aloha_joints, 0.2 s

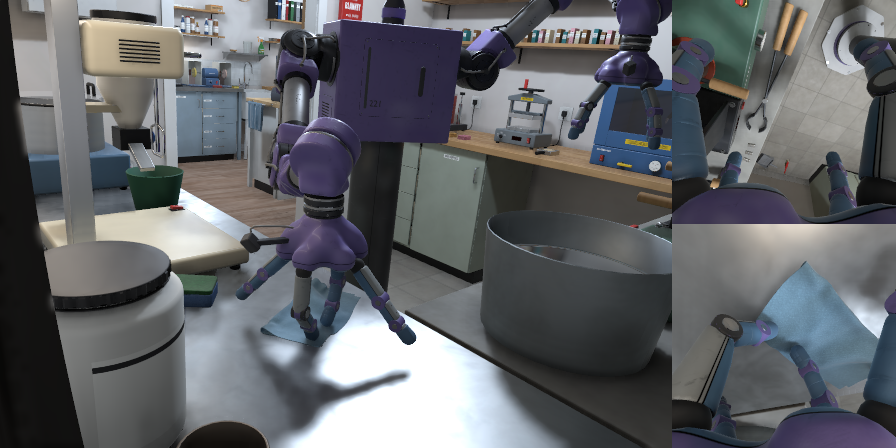R joints 46 9 64 63 -140 -89, 714 -342 19, 1 3 -100, -76 65 1, 29, tips 0 -24 179, 146 0 158, 0 25 179, -144 0 159. L joints -1 137 118 -70 81 -93, 444 406 299, 0 0 -100, 0 -100 0, 195, tips 0 110 179, 110 0 179, 0 -110 179, -110 0 179. Camera 1398 -534 414, -91 27 -31, 27 96 7
[-0.025, 2.398, 2.055, -1.222, 1.419, -1.630, 1.00, 0.000, 0.110, 0.179, 0.110, 0.000, 0.179, 0.000, -0.110, 0.179, -0.110, 0.000, 0.179, 0.794, 0.159, 1.118, 1.094, -2.448, -1.554, 0.15, 0.000, -0.024, 0.179, 0.146, 0.000, 0.158, 0.000, 0.025, 0.179, -0.144, 0.000, 0.159]

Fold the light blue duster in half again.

[-0.025, 2.396, 2.054, -1.221, 1.419, -1.631, 1.00, 0.000, 0.110, 0.179, 0.110, 0.000, 0.179, 0.000, -0.110, 0.179, -0.110, 0.000, 0.179, 0.870, 0.141, 0.984, 0.978, -2.333, -1.736, 0.16, 0.000, -0.025, 0.179, 0.146, 0.000, 0.158, 0.000, 0.025, 0.179, -0.147, 0.000, 0.156]
